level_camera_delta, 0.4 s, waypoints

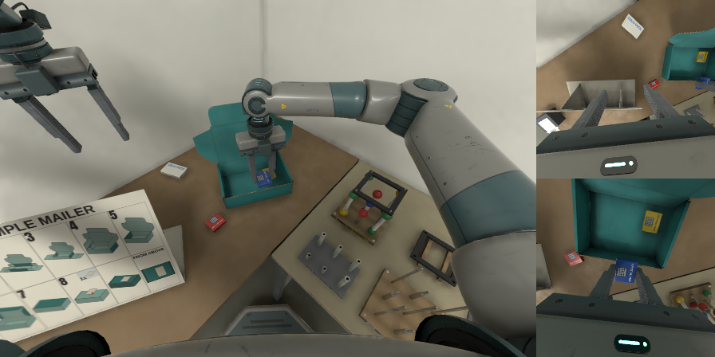R -17 484 412, 2 100 -7, 95 1 31, 47. L -372 276 342, 0 100 0, 90 0 43, 84. Base. Head -2 50. Camera 628, 0 77 64, 100 0 0

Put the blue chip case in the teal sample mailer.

R534558561501504500495 L500500500
